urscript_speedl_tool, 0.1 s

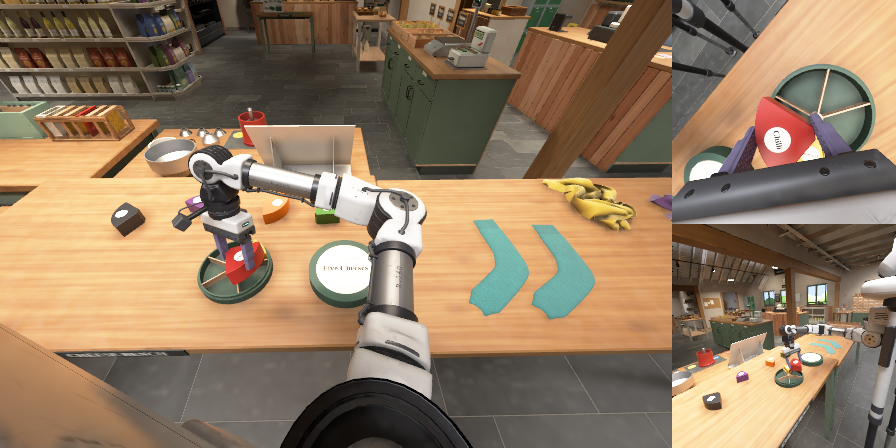R -233 476 359, 2 96 -28, -87 15 46, 72. Base. Head 21 45. Camera 574, 0 71 71, 100 0 0

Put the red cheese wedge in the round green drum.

speedl(in_tool([-0.003, -0.008, 0.032, 0.00, 0.00, 0.00]), a=5)
rq_move(108)
set_base([0.000, 0.000, 0.00])
set_head([0.00, 0.00])
